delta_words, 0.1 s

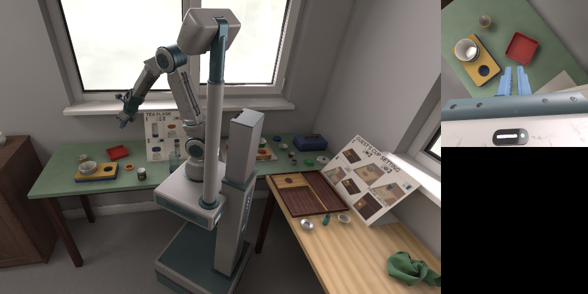R -492 665 1135, -48 85 19, 36 0 93, 8. Base. Camera 917, 4 56 83, 100 -7 0

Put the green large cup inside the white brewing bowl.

R right 56 up 33 away 41 cw 5 open 1
